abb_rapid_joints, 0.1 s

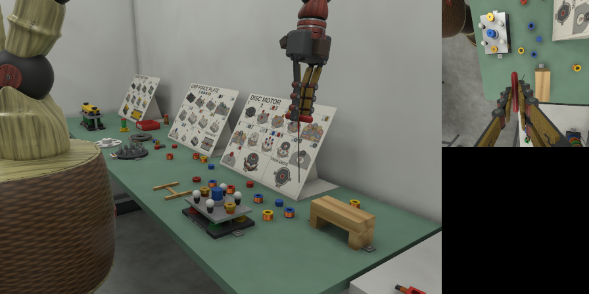R joints 23 23 22 71 -8 71 63, 597 -285 296, -18 -8 -98, 98 12 -19, 11. Torso joints 260. Base. Camera 98 -934 449, 40 87 -28, 91 -42 -1
MoveAbsJ [23.3,23.4,22.2,71.5,-8.4,70.6,62.9], vmax, fine, tool0;
g_MoveTo 10.8;
Set_torso [259.7];
Set_base [0.0,0.0,0.0];

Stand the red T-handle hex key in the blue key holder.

MoveAbsJ [21.9,15.7,24.8,79.6,-7.9,68.4,64.4], vmax, fine, tool0;
g_MoveTo 0.0;
